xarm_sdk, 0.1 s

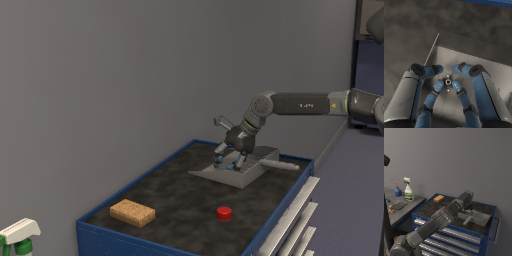R 616 267 32, 31 41 -86, 20 -91 -36, 32, tips 0 -24 147, 23 0 147, 0 24 146, -24 0 147. Camera -752 785 677, 90 -27 -33, -30 -95 -2
arm.set_servo_cartesian([615.7, 266.6, 32.1, -157.2, -21.5, 3.7])
arm.set_gripper_position(183)
arm.move_thumb(0.0, -24.3, 146.7)
arm.move_index(23.3, -0.4, 146.5)
arm.move_middle(-0.2, 24.1, 146.4)
arm.move_ring(-24.4, 0.1, 146.8)

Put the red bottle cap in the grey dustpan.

arm.set_servo_cartesian([615.7, 266.6, 32.0, -157.2, -21.5, 3.7])
arm.set_gripper_position(198)
arm.move_thumb(0.0, -25.2, 146.7)
arm.move_index(25.3, -0.3, 146.7)
arm.move_middle(-0.3, 25.8, 146.4)
arm.move_ring(-26.1, 0.3, 146.8)
